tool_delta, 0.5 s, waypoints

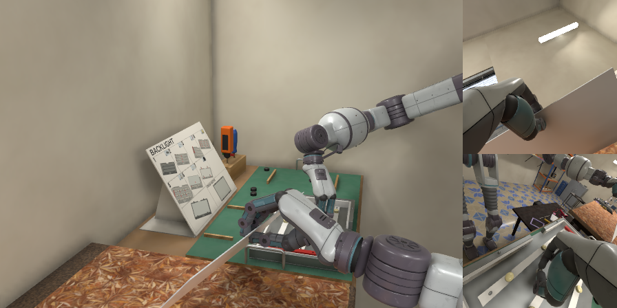R 282 572 1237, -1 99 12, 8 12 -99, 0, tips 24 43 133, 27 70 135, 9 55 80. L 37 348 697, -73 50 47, 42 87 -27, 0, tips 22 -46 152, 29 -62 153, 7 -64 153. Base. Camera 599, 0 28 96, 100 1 0

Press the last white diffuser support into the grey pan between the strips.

R500501512500500500500t500505497i500496498m500500500 L500500500500501500500t506474489i500520490m500508496 B499500500
